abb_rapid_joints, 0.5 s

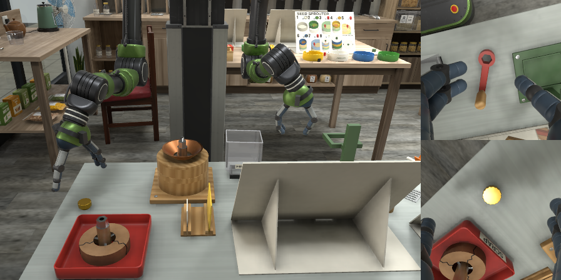R joints 10 8 96 -18 -68 -153, 562 -334 854, 0 -1 -100, -82 57 0, 126, tips 0 -76 146, 12 74 146, -12 75 147. L joints 1 -11 124 -40 -99 -123, 381 300 898, -9 3 -100, 32 95 0, 55, tips 0 37 145, 12 -35 146, -12 -36 146. Torso joints 656. Base. Camera 1419 -36 1356, -90 6 -43, 6 100 1
T_ROB_R: MoveAbsJ [9.6,7.6,96.4,-17.5,-67.6,-153.5], vmax, fine, tool0;
T_ROB_R: g_MoveTo 126.1;
T_ROB_R: Set_thumb [0.0,-75.7,145.6];
T_ROB_R: Set_index [11.5,74.4,146.5];
T_ROB_R: Set_middle [-11.5,74.5,146.7];
T_ROB_L: MoveAbsJ [1.0,-11.0,123.7,-39.9,-98.9,-122.9], vmax, fine, tool0;
T_ROB_L: g_MoveTo 55.1;
T_ROB_L: Set_thumb [0.0,36.8,145.3];
T_ROB_L: Set_index [11.5,-35.4,146.5];
T_ROB_L: Set_middle [-11.5,-35.5,146.5];
Set_torso [656.4];
Set_base [0.0,0.0,0.0];

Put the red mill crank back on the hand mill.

T_ROB_R: Set_thumb [0.0,-75.6,145.6];
T_ROB_R: Set_index [11.5,74.3,146.6];
T_ROB_R: Set_middle [-11.5,74.5,146.8];
T_ROB_L: MoveAbsJ [-1.3,-11.9,111.0,-39.5,-88.9,-115.8], vmax, fine, tool0;
T_ROB_L: g_MoveTo 55.5;
T_ROB_L: Set_thumb [0.0,37.0,145.3];
T_ROB_L: Set_index [11.5,-35.8,146.3];
T_ROB_L: Set_middle [-11.5,-35.1,146.5];
